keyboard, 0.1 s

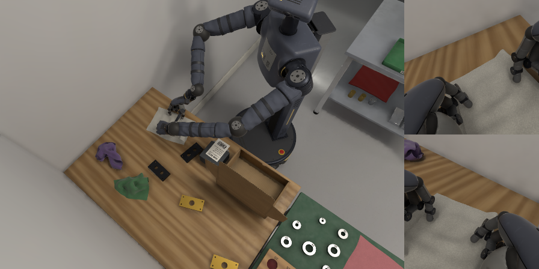R -217 1358 803, -16 90 -42, -94 -1 34, 39, tips 15 9 124, 15 84 125, 6 43 74, -10 40 66, -22 39 60. L -261 1360 713, 8 98 20, 90 1 -43, 40, tips 15 -9 124, 15 -85 125, 7 -43 74, -10 -40 66, -22 -39 60. Base. Camera 1386, -4 89 44, 100 5 0

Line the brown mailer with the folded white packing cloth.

R> a1 f2 x1 L> d1 f2 q1 x1
